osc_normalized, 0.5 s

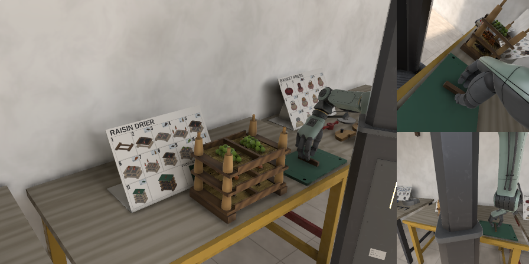R 243 285 51, 0 0 -100, -90 44 0, 30, tips 19 31 148, 31 80 150, 8 80 150, -13 48 80. Base. Camera -1239 168 782, 84 36 -41, 40 -92 1

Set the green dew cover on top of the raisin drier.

[0.000, 0.002, -0.094, 0.000, 0.000, 0.000, 0.65, 0.005, 0.029, -0.005, 0.002, -0.017, -0.002, 0.002, -0.016, -0.006, 0.000, 0.003, -0.010, 0.000, 0.000, 0.000]
